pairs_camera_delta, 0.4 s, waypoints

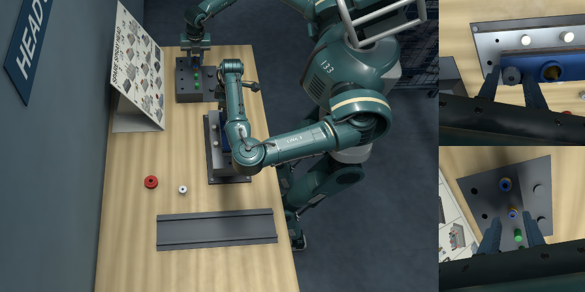R -94 -332 1518, -5 56 83, 99 -5 9, 35. L 25 -116 1348, -6 56 83, -21 80 -56, 36. Base. Camera 1179, 5 -56 -83

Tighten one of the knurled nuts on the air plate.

R: position x=+0 y=+0 z=+0 | L: position x=+1 y=+0 z=+1 rotation rx=+2.7 ry=-27.4 rz=-41.0 grip=-36
